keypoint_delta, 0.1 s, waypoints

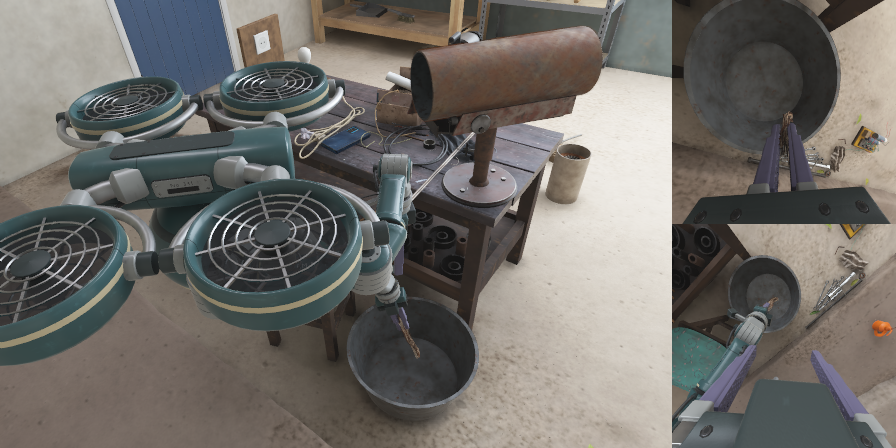R 75 716 733, 0 100 0, 10 0 -99, 80. L 109 1079 815, 28 96 -3, 96 -28 -6, 9. Camera 1421, -5 64 77, 100 8 0

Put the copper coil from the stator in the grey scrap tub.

R500541500 L501544499494501502510497501
